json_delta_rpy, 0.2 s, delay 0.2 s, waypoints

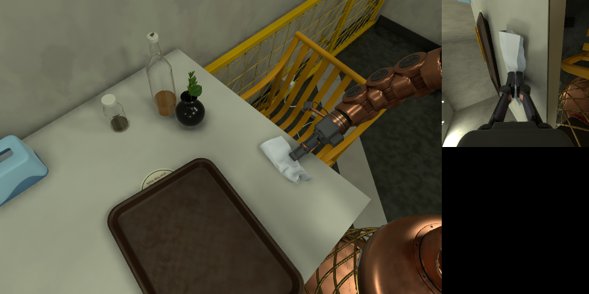R 467 4 19, 18 86 -47, -10 -46 -88, 1. Camera 349 450 718, 35 -38 -86, -70 -71 4

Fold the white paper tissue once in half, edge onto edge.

{"arm": {"position": {"x": 0.0, "y": -0.1, "z": 4.0}, "rotation": {"roll": -0.7, "pitch": -0.1, "yaw": 0.0}, "grip": 0.12}}
